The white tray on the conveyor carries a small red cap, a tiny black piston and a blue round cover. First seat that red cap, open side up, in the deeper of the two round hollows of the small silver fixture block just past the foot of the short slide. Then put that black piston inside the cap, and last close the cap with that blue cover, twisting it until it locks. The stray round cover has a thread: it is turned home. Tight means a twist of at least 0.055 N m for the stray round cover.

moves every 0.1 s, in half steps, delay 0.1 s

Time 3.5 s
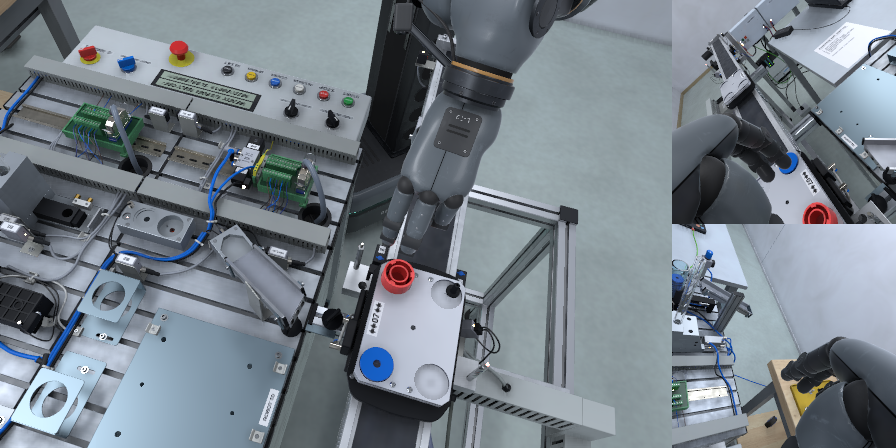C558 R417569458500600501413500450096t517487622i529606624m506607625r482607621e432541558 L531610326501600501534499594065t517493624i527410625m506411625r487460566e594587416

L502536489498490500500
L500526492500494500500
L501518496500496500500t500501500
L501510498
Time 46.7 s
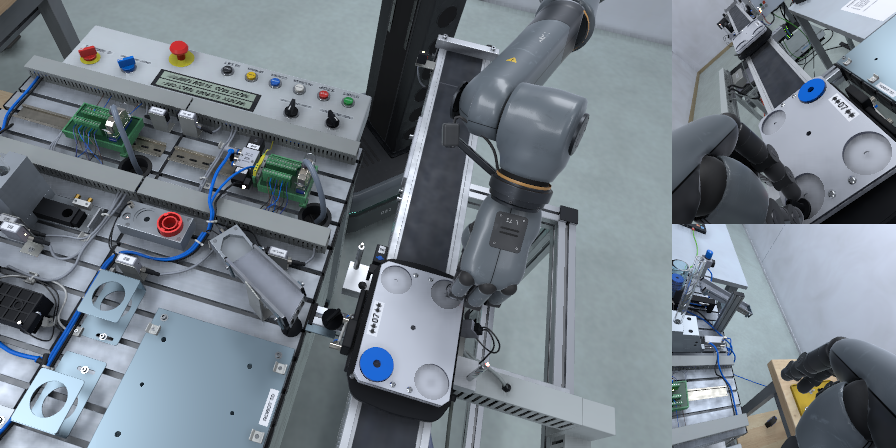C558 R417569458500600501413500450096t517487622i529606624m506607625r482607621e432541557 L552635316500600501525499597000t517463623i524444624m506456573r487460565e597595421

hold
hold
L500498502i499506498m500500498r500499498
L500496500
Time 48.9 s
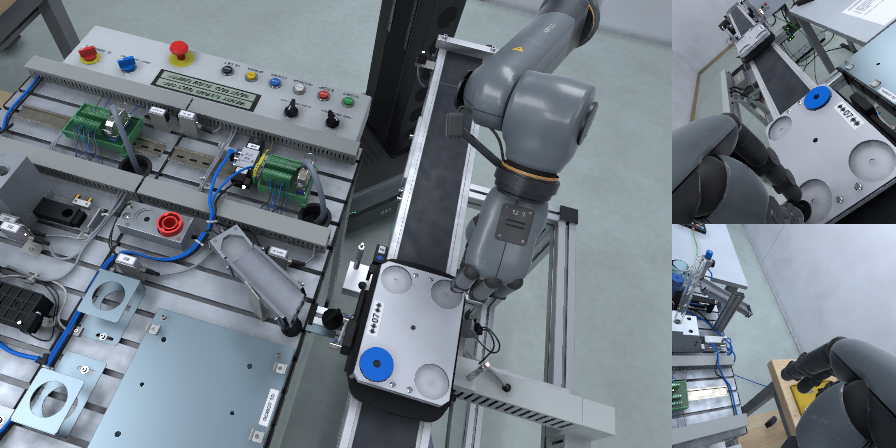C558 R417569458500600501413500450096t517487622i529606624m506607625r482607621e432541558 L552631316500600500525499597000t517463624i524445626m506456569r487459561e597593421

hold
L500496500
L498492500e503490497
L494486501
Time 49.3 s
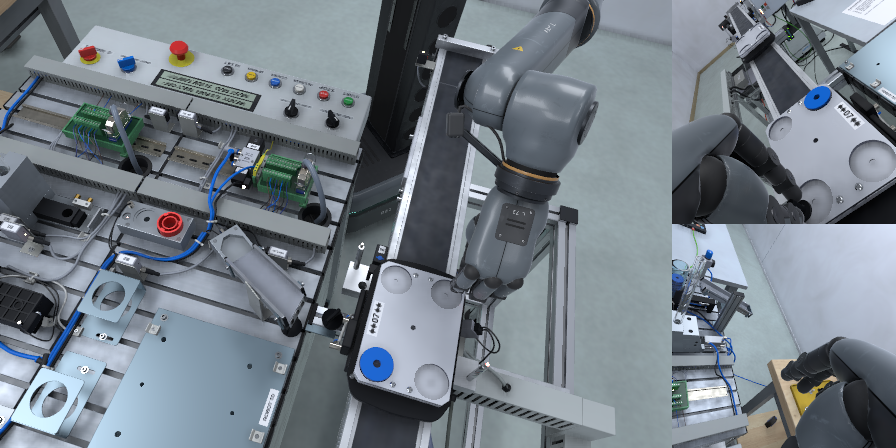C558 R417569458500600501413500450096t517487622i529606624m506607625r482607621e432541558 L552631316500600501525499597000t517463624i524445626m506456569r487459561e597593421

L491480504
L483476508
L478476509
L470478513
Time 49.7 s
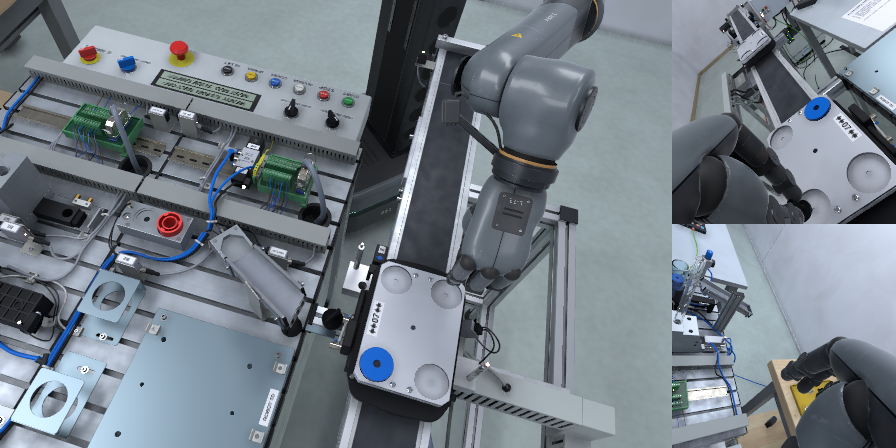C558 R417569458500600501413500450096t517487622i529606624m506607625r482607621e432541558 L549627317500600500525499597000t517463624i524445626m506456569r487459561e598591420

L461480516
L453482519
L447482521
L442486522
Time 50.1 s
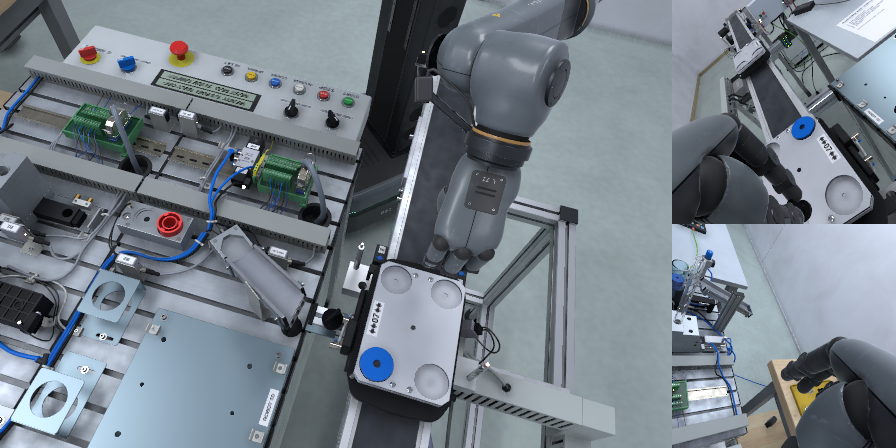C558 R417569458500600501413500450096t517487622i529606624m506607625r482607621e432541558 L540623321500600500525499597000t517463624i524445626m506456569r487459561e596591419

L438488523
L434492526
L430494527
L428498527
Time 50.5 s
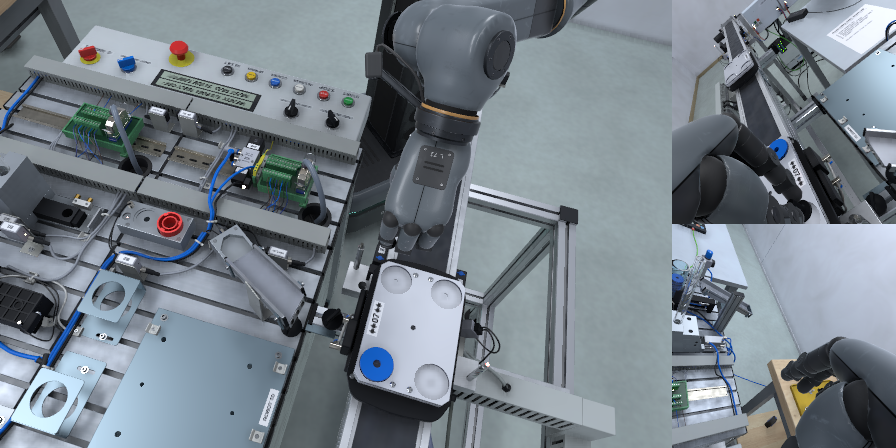C558 R417569458500600501413500450096t517487622i529606624m506607625r482607621e432541557 L525621327501600500525499597000t517463624i524445626m506456569r487459561e591591416

L426500528
L423502531
L421504531
L419508530e457502485
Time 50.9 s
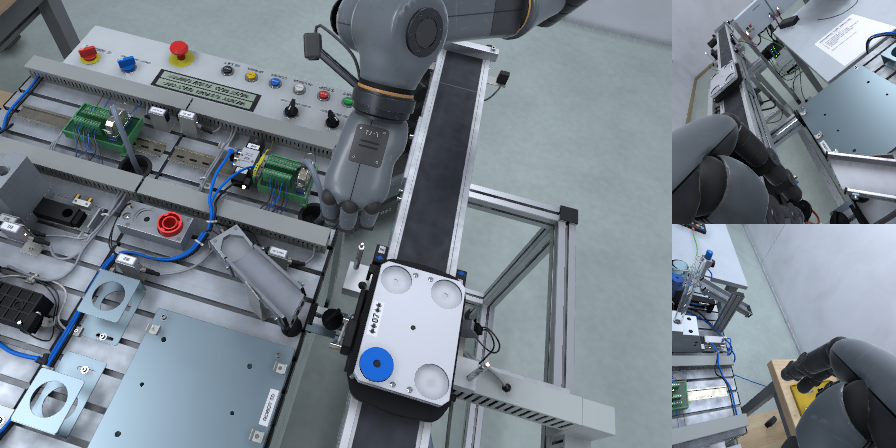C558 R417569458500600501413500450096t517487622i529606624m506607625r482607621e432541557 L508621333501600500525499597000t517463624i524445626m506456569r487459561e583593413

L417512530
L417514530
L417516532
L421518531
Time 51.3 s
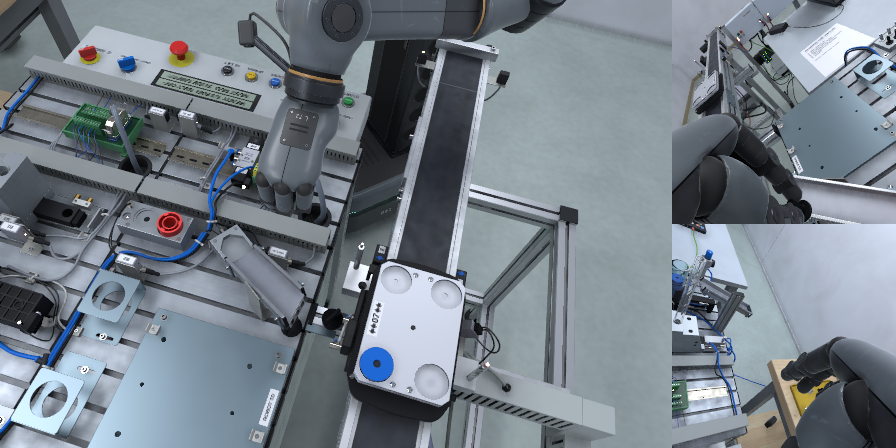C558 R417569458500600501413500450096t517487622i529606624m506607625r482607621e432541558 L492623338501600500525499597000t517463624i524445626m506456569r487459561e575594411

L423520531
L423526529
L424528528
L426532528
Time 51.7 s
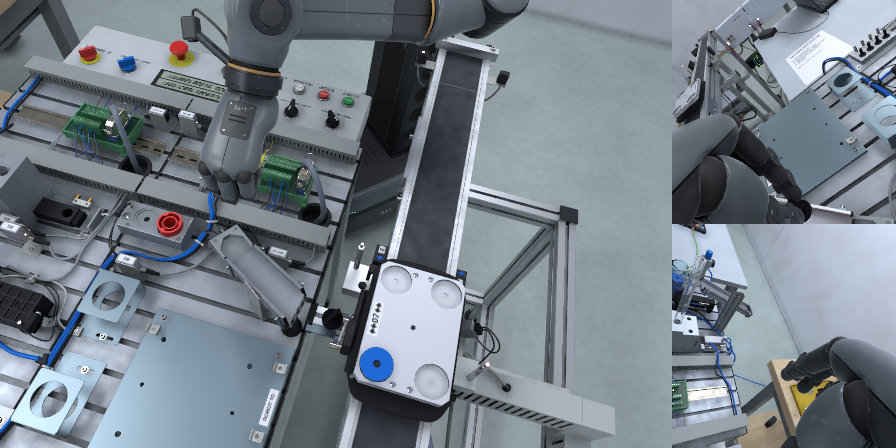C558 R417569458500600501413500450096t517487622i529606624m506607625r482607621e432541558 L473629345501600501525499597000t517463624i524445626m506456569r487459561e559598411

L430534527
L436538525
L442542524
L447546521500500502500
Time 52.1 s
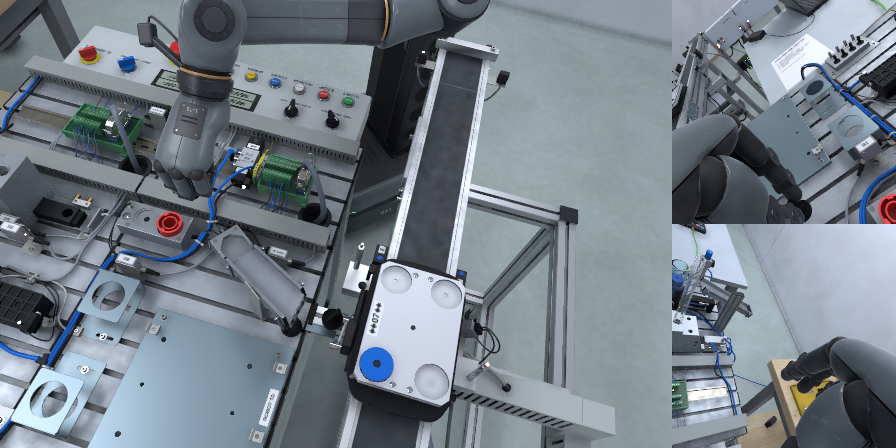C558 R416569458500600501413500450096t517487622i529606624m506607625r482607621e432541558 L461636350501600501525499597000t517463624i524445626m506456569r487459561e550600413

L455548517
L462548513
L468548512
L475546508
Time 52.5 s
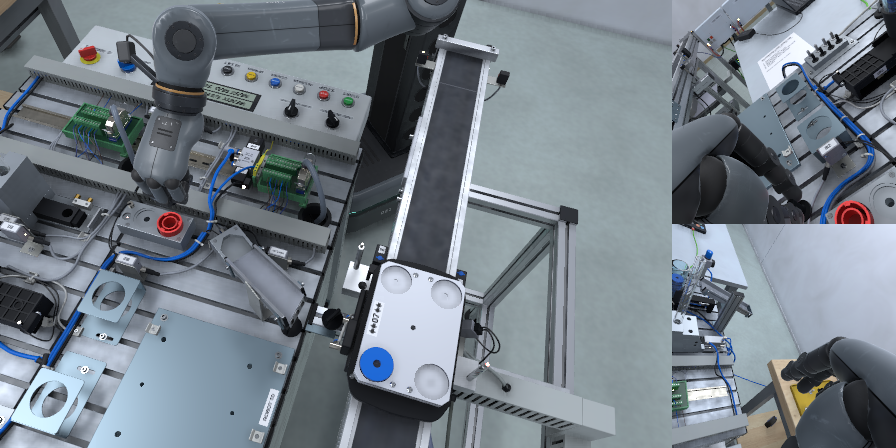C558 R417569458500600501413500450096t517487622i529606624m506607625r482607621e432541558 L451647353500600501525499597000t517463624i524445626m506456569r487459561e541603416

L483544506
L489540505
L495538503
L496530501
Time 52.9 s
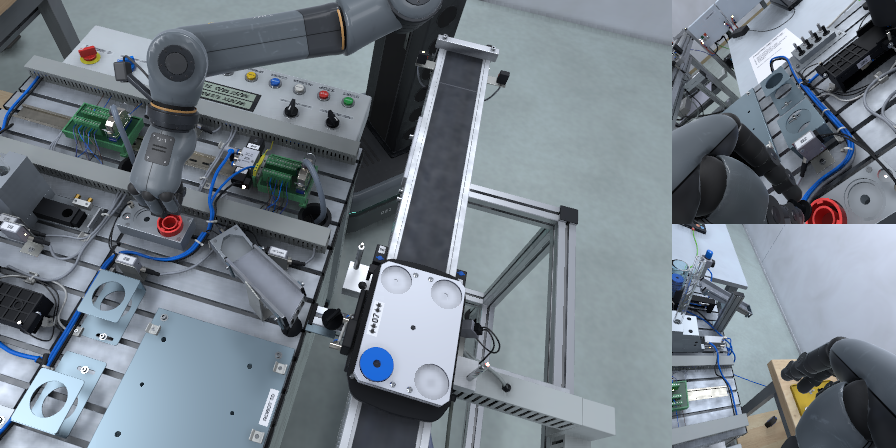C558 R417569458500600501413500450096t517487622i529606624m506607625r482607621e432541558 L448656355500600501525499597000t517463624i524445626m506456569r487459561e536604419

L498524500e496500501
L500516500
L500510498
hold
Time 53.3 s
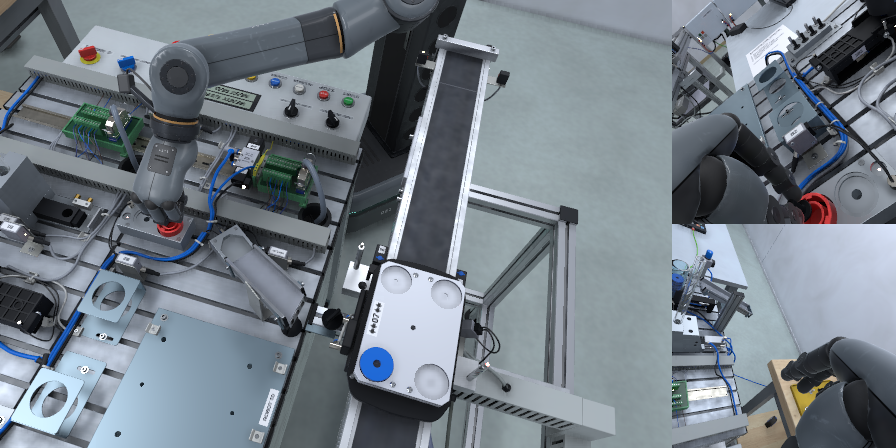C558 R417569458500600501413500450096t517487622i529606624m506607625r482607621e432541558 L447661355500600501525499597000t517463624i524445626m506456569r487459561e535605420

hold
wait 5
L500502500
L500504500
L500504502
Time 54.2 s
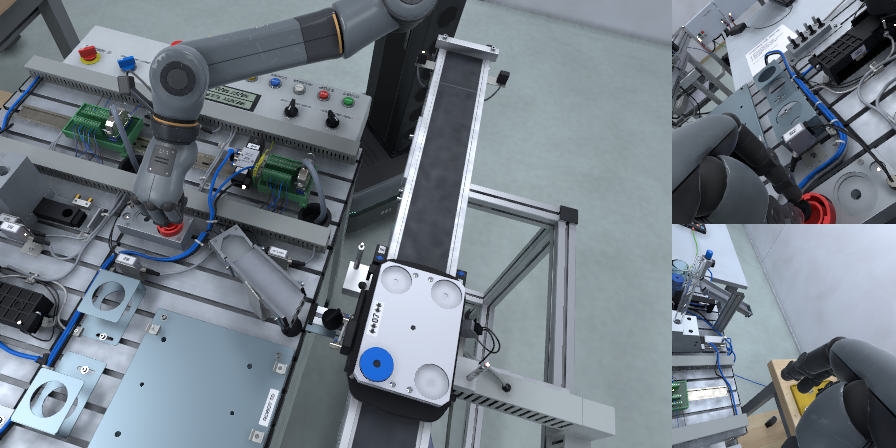C558 R417569458500600501413500450096t517487622i529606624m506607625r482607621e432541558 L447661354500600501525499597000t517463624i524445626m506456569r487459561e534605420

L500504500
L502506500
L500506500
L500506500
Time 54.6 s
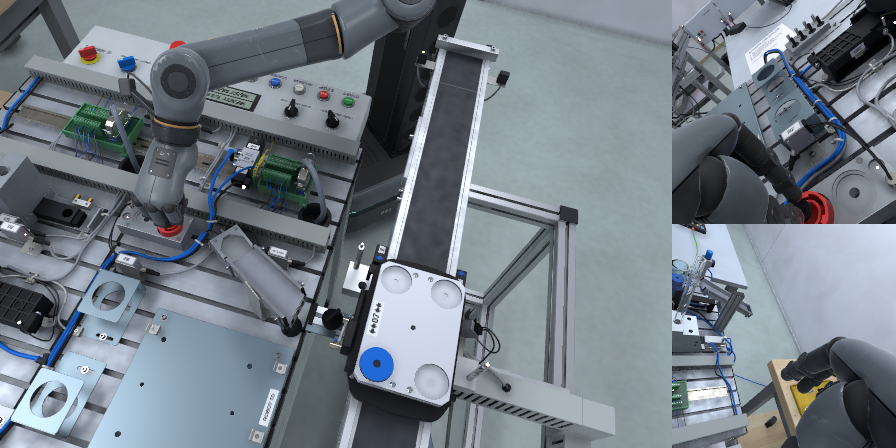C558 R417569458500600501413500450096t517487622i529606624m506607625r482607621e432541558 L447662355500600501525499597000t517463624i524445626m506456569r487459561e534605421

L500506500
L500506500
L500506502
L500506500
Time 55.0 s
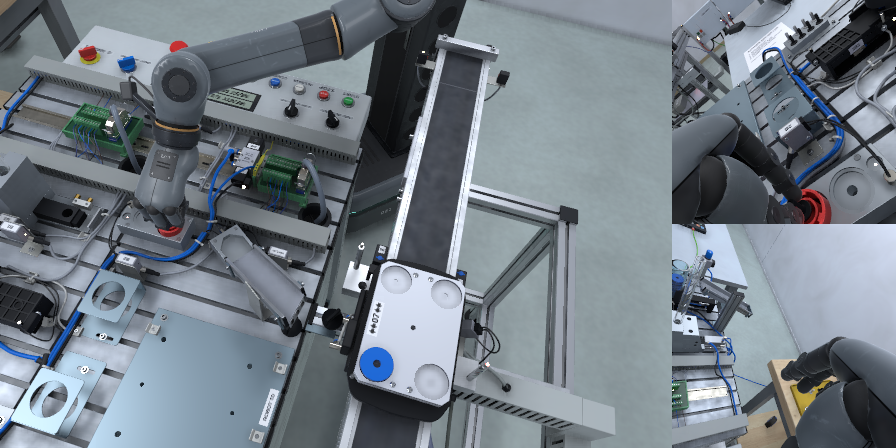C558 R417569458500600501413500450096t517487622i529606624m506607625r482607621e432541558 L447664355500600501525499597000t517463624i524445626m506456569r487459561e534606421

L502506500
L500500500
hold
hold
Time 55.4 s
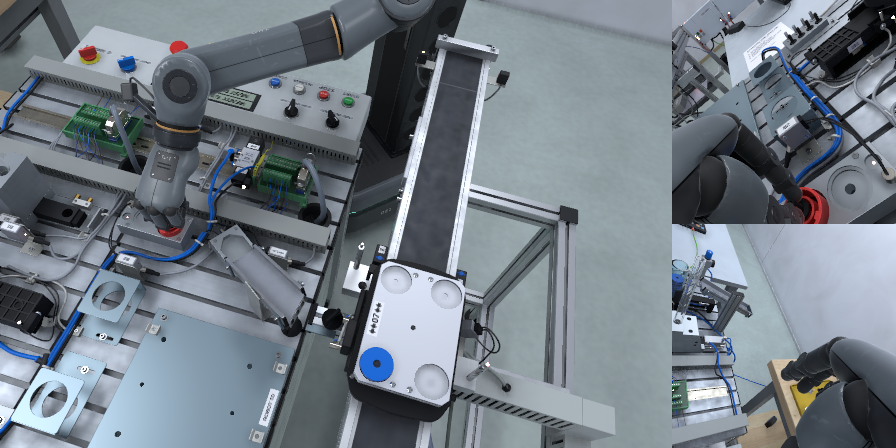C558 R417569458500600501413500450096t517487622i529606624m506607625r482607621e432541558 L447664355500600501525499597000t517464624i524445626m506456569r487459561e533606421

hold
hold
hold
hold
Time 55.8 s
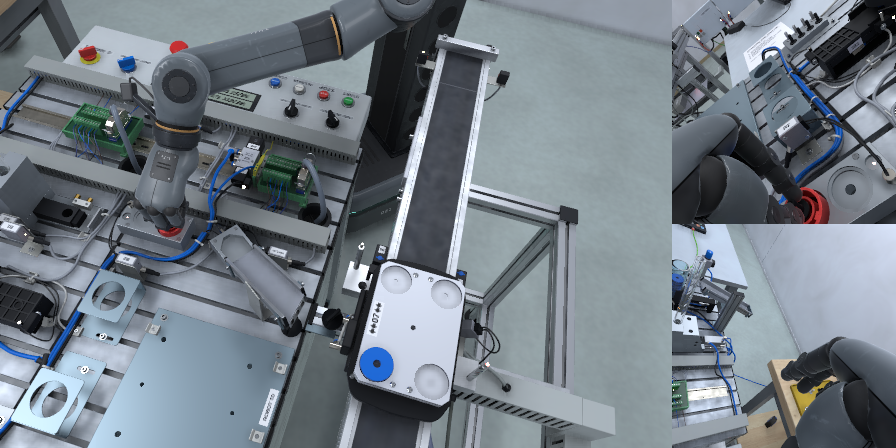C558 R417569458500600501413500450096t517487622i529606624m506607625r482607621e432541558 L447664355500600501525499597000t517464624i524445626m506456569r487459561e534606421

hold
L500498502
hold
L499498502
hold
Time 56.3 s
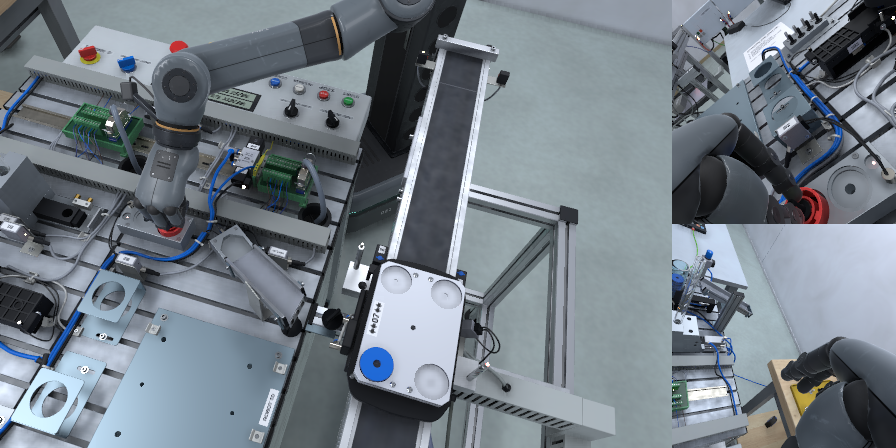C558 R417569458500600501413500450096t517487622i529606624m506607625r482607621e432541558 L447664355500600501525499597000t517464624i524445626m506456569r487459561e534606421

L498500500
L500502500
hold
L500502502
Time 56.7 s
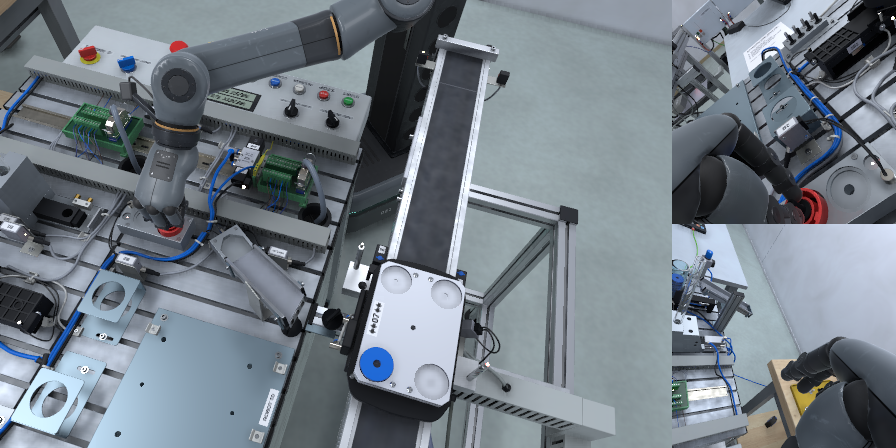C558 R417569458500600501413500450096t517487622i529606624m506607625r482607621e432541558 L447664355500600501525499597000t517464624i524445626m506456569r487459561e533606421

L500502502
L500502500
L500502500
hold
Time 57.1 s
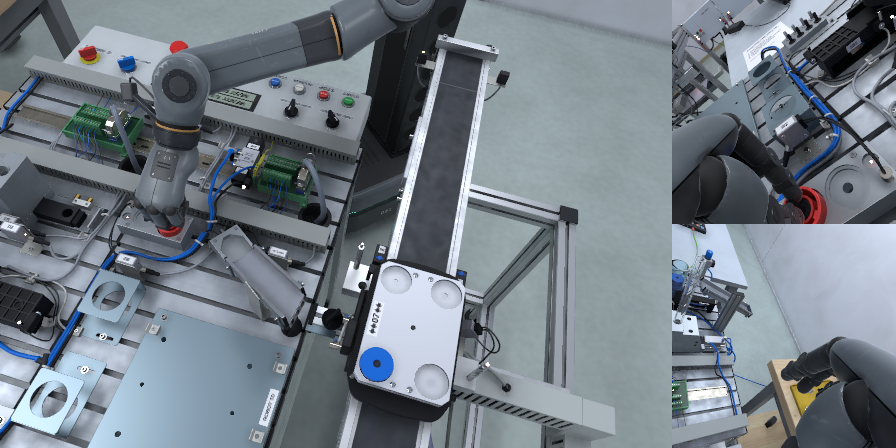C558 R417569458500600501413500450096t517487622i529606624m506607625r482607621e432541558 L447665355500600501525499597000t517464624i524445626m506456569r487459561e533606421

L500502500
L500502500
L500502500
hold
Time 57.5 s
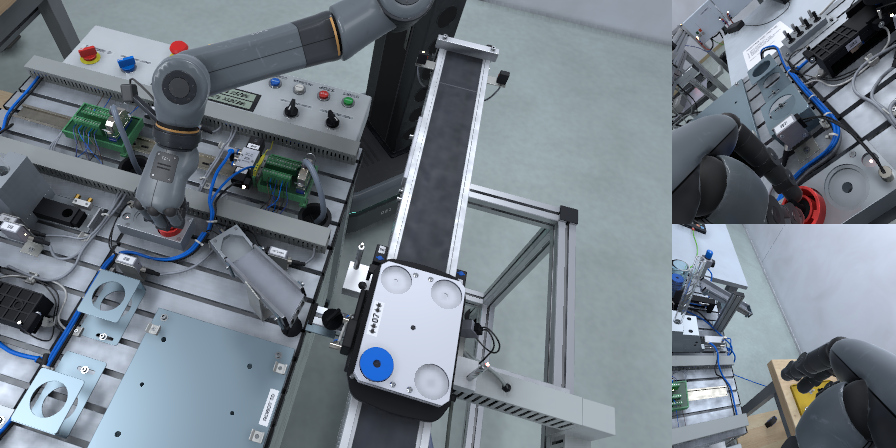C558 R417569458500600501413500450096t517487622i529606624m506607625r482607621e432541558 L447665355500600501525499597000t517464624i524445626m506456569r487459561e533606421

hold
L500500500t501495498
L500502500
hold
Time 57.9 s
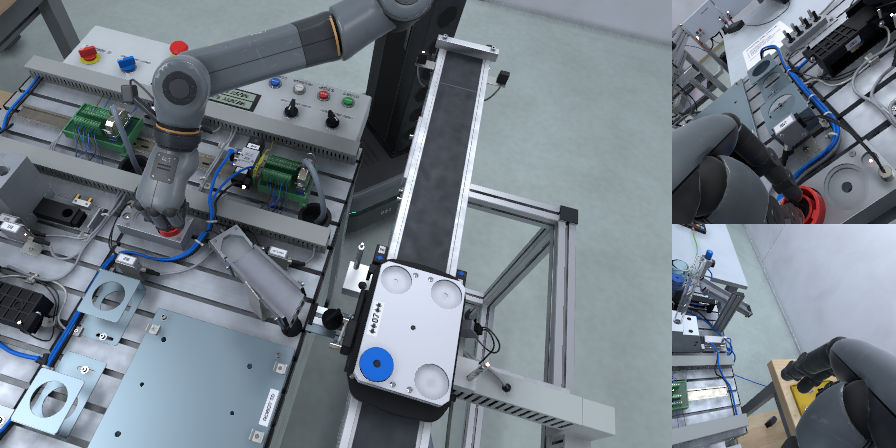C558 R417569458500600501413500450096t517487622i529606624m506607625r482607621e432541558 L447666355500600501525499597000t516464624i524445626m506456569r487459561e533606422

hold
hold
hold
Lt501496499i500504498
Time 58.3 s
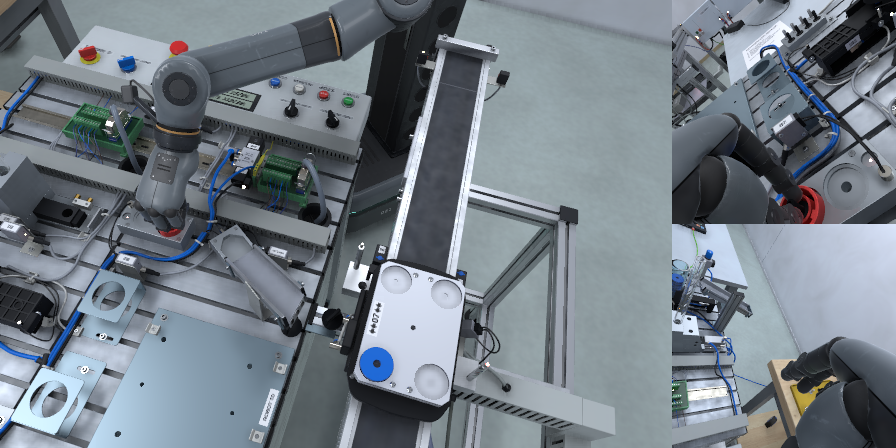C558 R417569458500600501413500450096t517487622i529606624m506607625r482607621e432541558 L447666355500600501525499597000t516464624i524445626m506456569r487459561e533606422

Lt500499500i500501500
Lt500501500i500499500
Lt500502500i500499500
Lt500502500i500498500
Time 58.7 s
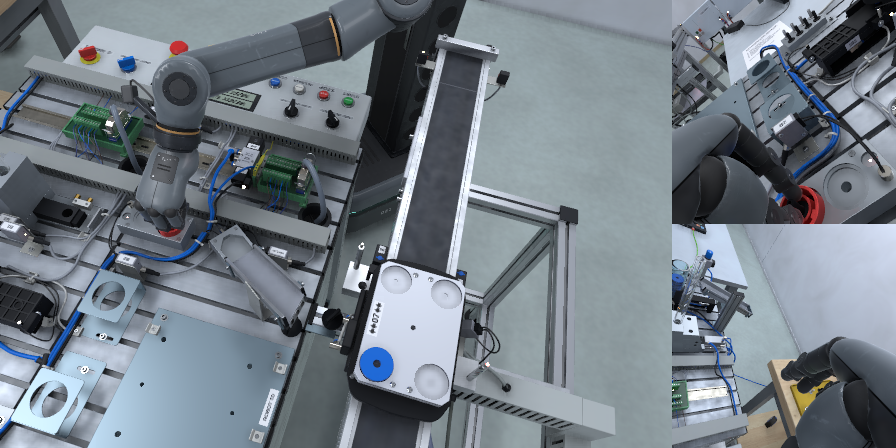C558 R417569458500600501413500450096t517487622i529606624m506607625r482607621e432541558 L447666355500600501525499597000t516465624i524444626m506456569r487459561e533606422

Lt500503500i500497500
Lt501506500i501493500m500500501r500500501
Lt501509500i501490499m500500504r500501503
Lt501510500i501490499m500500505r500501504
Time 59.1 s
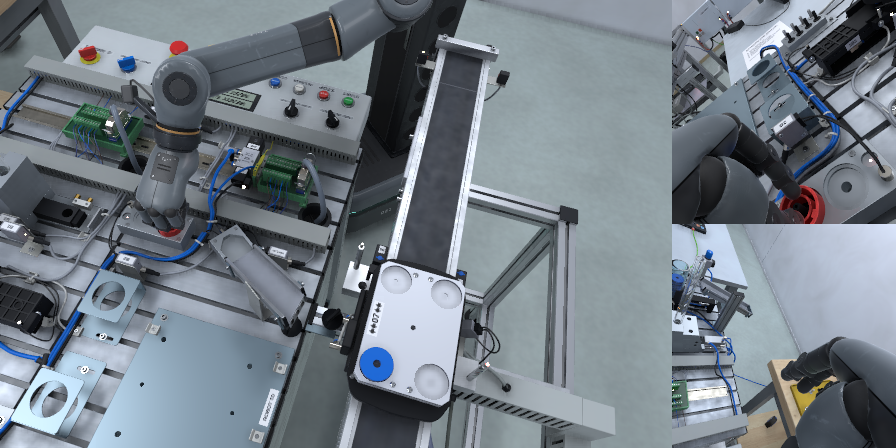C558 R417569458500600501413500450096t517487622i529606624m506607625r482607621e432541558 L447666355500600501525499597003t516468623i525441625m506456569r487459562e533606422

Lr500501504
Lt500500499i500497500m500500502
Lt500497500i500501500m500500501
Lm500500501r500500501
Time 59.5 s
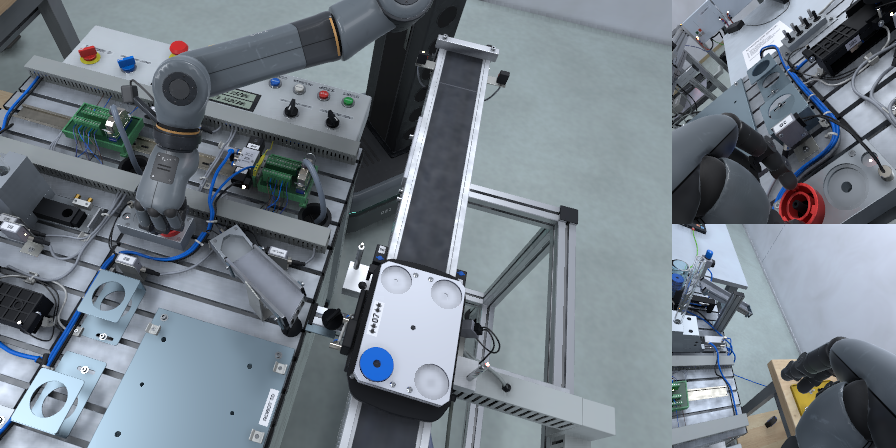C558 R417569458500600501413500450096t517487622i529606624m506607625r482607621e432541558 L447666355500600501525499597014t517475623i525433624m506456574r487460566e533606422

hold
hold
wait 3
L500492500t500503500i500497501
L502484500t500505500i501496501
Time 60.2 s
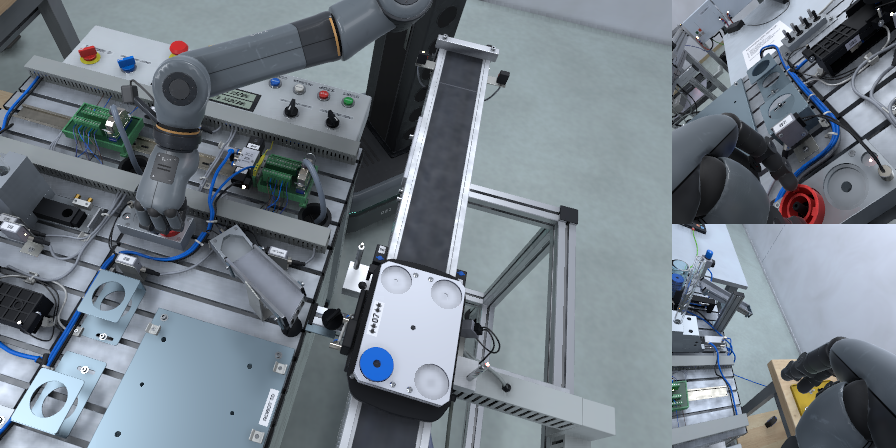C558 R417569458500600501413500450096t517487622i529606624m506607625r482607621e432541558 L447666355500600501525499597011t517473624i525434624m506456575r487460567e533606422

L504474499t500507500i501494500
L504468499t500502500i500498500
L505464497t500506500i501494500
L505466497t500502500i500498500
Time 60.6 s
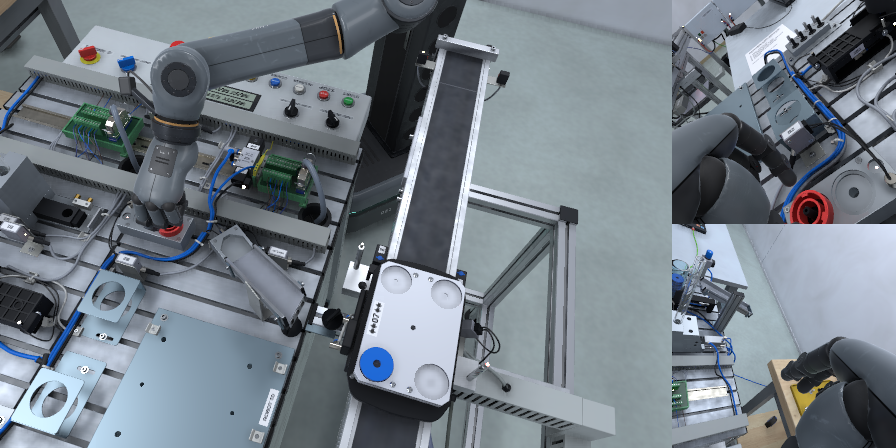C558 R417569458500600501413500450096t517487622i529606624m506607625r482607621e432541558 L447660355500600501525499597019t517478624i526429625m506456575r487460567e535605420

L506472499t500506500i501495500
L506482499
L502490500t500503500
hold
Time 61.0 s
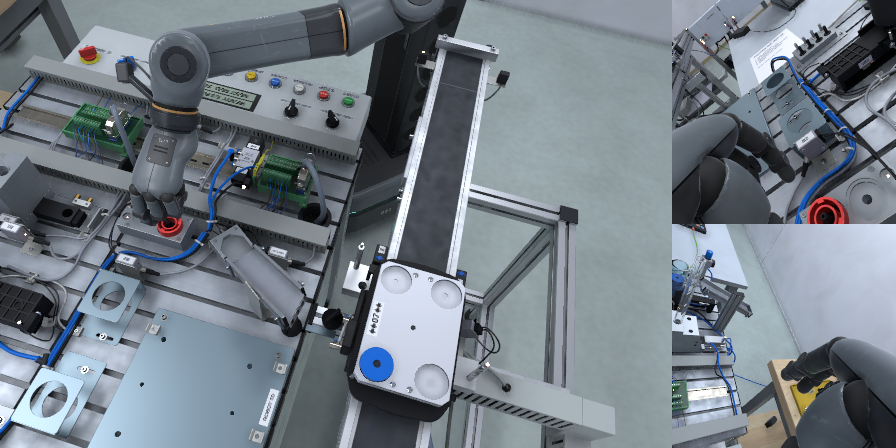C558 R417569458500600501413500450096t517487622i529606624m506607625r482607621e432541558 L448655354500600501525499597026t517483624i526424625m506456575r487460567e537604419

hold
L500500500
hold
Lt500503501i500496501
Lt500512501i501486501
Lt500521500i502477500
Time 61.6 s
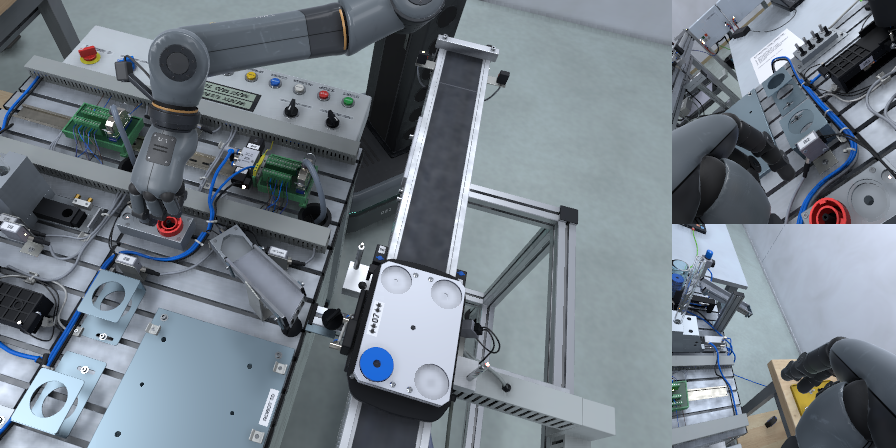C558 R417569458500600501413500450096t517487622i529606624m506607625r482607621e432541558 L448654354500600501525499597028t517484624i526423625m506456575r487460567e537604419

Lt500524498i502478498
Lt500518497i501485497
hold
hold
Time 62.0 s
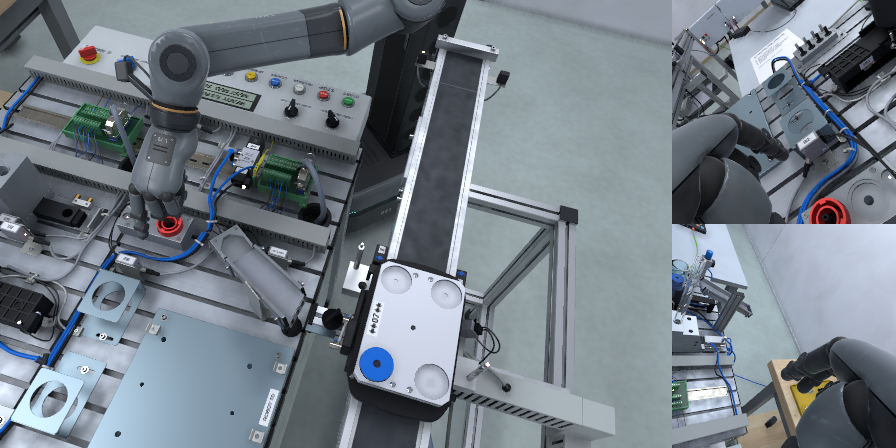C558 R417569458500600501413500450096t517487622i529606624m506607625r482607621e432541558 L448654354500600501525499597066t517509623i529398625m506456575r487460567e537604419

hold
hold
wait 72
L502496500t500499501i500502501
L502490500t500497501i499503501
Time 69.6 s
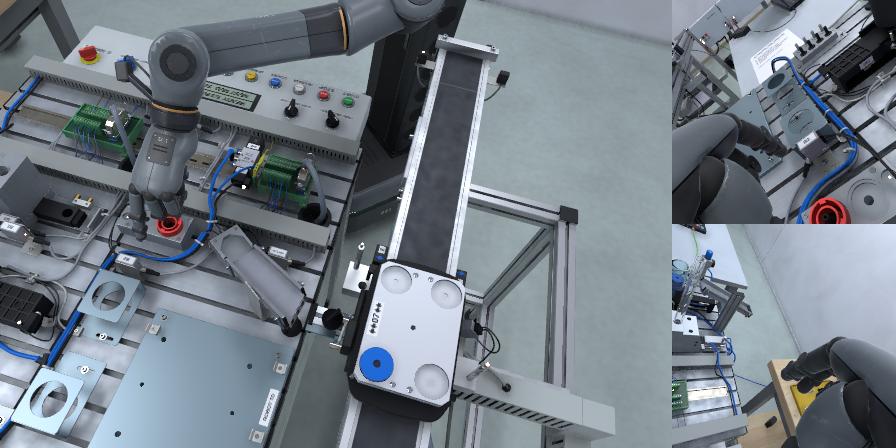C558 R417569458500600501413500450096t517487622i529606624m506607625r482607621e432541558 L448654354500600501525499597070t517513622i529395624m506456575r487460567e537604419

L504482499500498500500
L503474497500496500500t500498501i499504501
L507466494500496500500t500497501
L511460493500496498500t500495501i499505501m500500498r500500498
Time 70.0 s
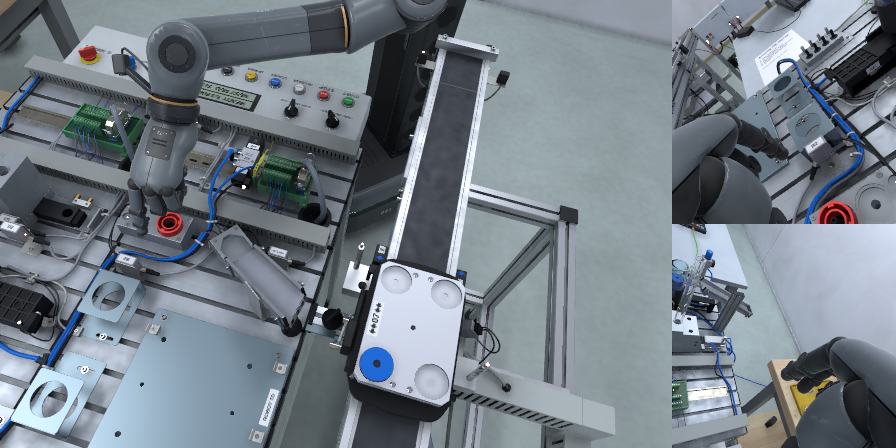C558 R417569458500600501413500450096t517487622i529606624m506607625r482607621e432541558 L449650354500600501523499597065t517510623i529399625m506456575r487460567e537604418

L516454488500496498500t500498500i500502500m500500501r500499500
L521450485500494500500t500498500i500502500m500500501
L528450481500494500500t500497501i500503500m500500499r500500499
L533450476500494500500t500496500m500499500r500500501e520480481
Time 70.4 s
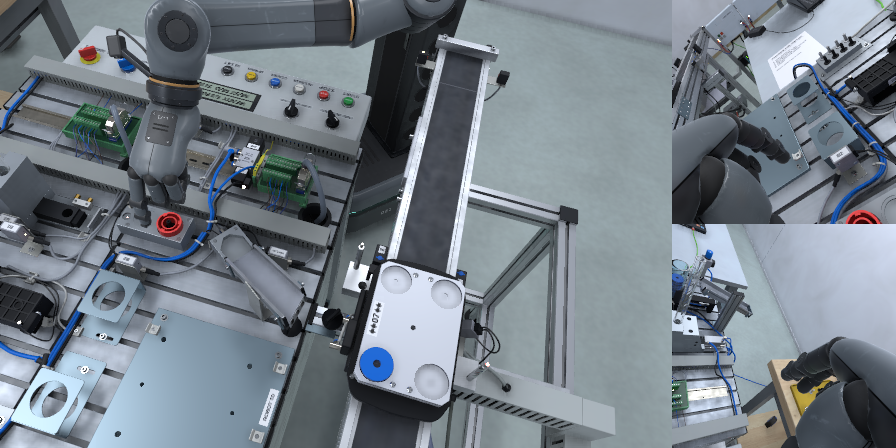C558 R416569458500600501413500450096t517487622i529606624m506607625r482607621e432541558 L453640351500600501520499598060t517506623i528403625m506456575r487459566e539601416

L538448470500492500500t500496501m500500499r500501500
L543446465502492500500t500500499m500500501r500500501
L548450462502492500500t500499500
L553452456500492500500t500498500i500502500m500500499r500500499
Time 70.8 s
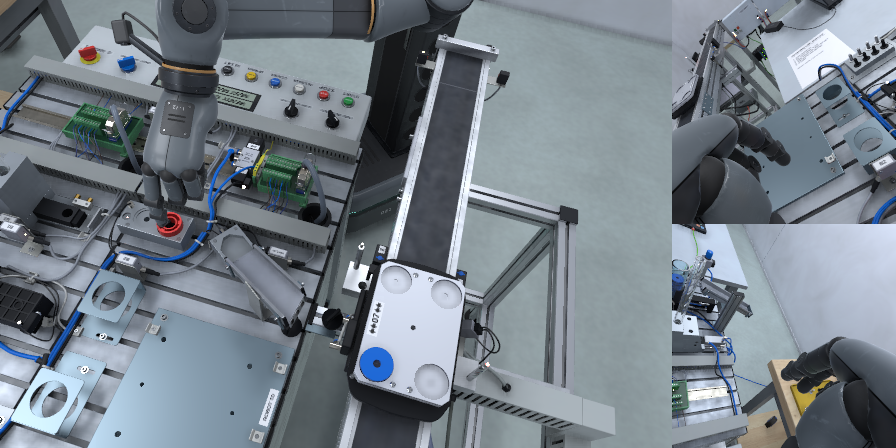C558 R417569458500600501413500450096t517487622i529606624m506607625r482607621e432541558 L462629344500600501515499599055t517503624i528405625m506456574r487460566e544597412

L557456454500490500500t500499500i500500499m500500501r500500501
L559456453500490500500t500497500i500503500r500500501
L562460450500492498500i500504500m500500501r500500501
L566464449500492498500t500497500i500505498
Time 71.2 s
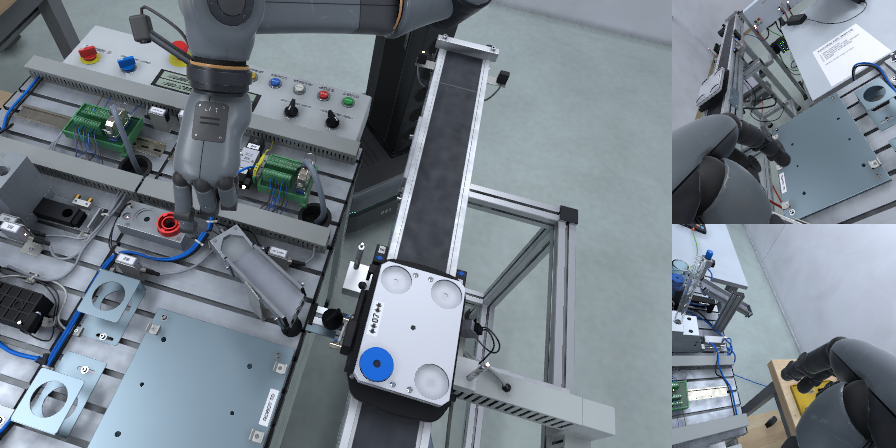C558 R417569458500600501413500450096t517487622i529606624m506607625r482607621e432541558 L474619334500600501508499600052t517500624i528407625m506456575r487460567e549593409

L570468448500490500500t500497499i500504497
L569472446500490500500t500497498i500505493
L567476445500490500500t500497496e520474489
L566478447500492500500t500496493i500504494e518474490
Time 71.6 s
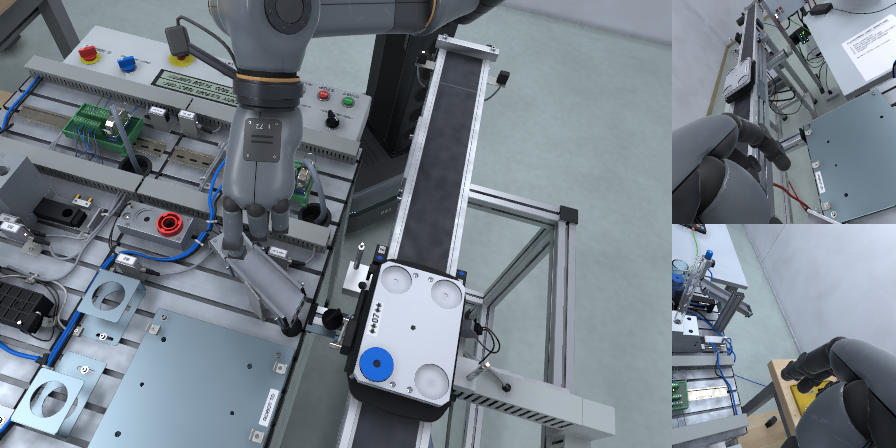C558 R417569458500600501413500450096t517487622i529606624m506607625r482607621e432541558 L489613323500600501501499600044t517496623i527415620m506456575r487460567e554589407

L564482448500492500500t500496493e515476492
L564484448498492500500t500496493i500503495
L562486448498490499500t500497497i500501500
L558490451500492498500t500497501i500503499m500500498r500500498
